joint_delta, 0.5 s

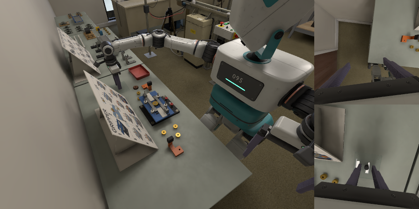R joints 103 56 -105 51 98 -92 -5, 530 -540 29, 0 0 -100, -2 -100 0, 40. L joints 136 62 -100 112 -58 110 -113, 346 293 207, 0 0 -100, 23 -97 0, 128. Torso joints 264. Base. Camera 684 266 651, -32 -60 -73, -85 52 -5

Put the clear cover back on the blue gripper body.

R490503502504500510500460 B500500500
